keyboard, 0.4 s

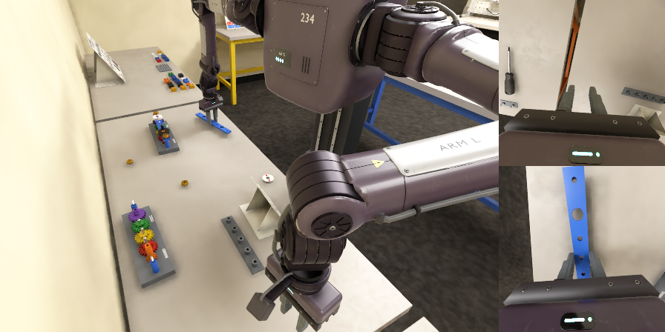R -184 666 1265, 0 100 0, -74 1 -68, 27. L 78 487 228, 0 100 0, -60 0 80, 28. Base. Camera 699, 0 60 80, 100 0 0

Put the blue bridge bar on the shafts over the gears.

R> r47 s11 x27
